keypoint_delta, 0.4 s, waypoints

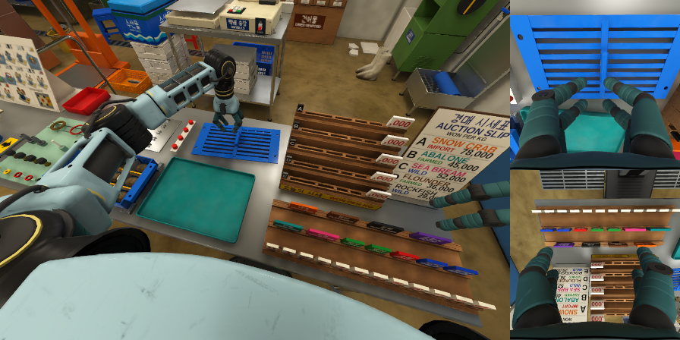R 359 260 69, 0 100 0, -97 0 25, 112, tips 19 -66 131, 19 66 131, -19 66 131, -19 -66 131. L -98 464 496, 0 100 -2, 99 0 -15, 22, tips 19 19 131, 19 -19 130, -19 -19 130, -19 20 130. Base. Camera 572, 0 84 54, 100 0 0

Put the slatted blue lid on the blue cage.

R500500500500500500500500500t500500500i500500500m500500500r500500500 L523522512504500504495500505t500502500i500498501m500498501r500501501
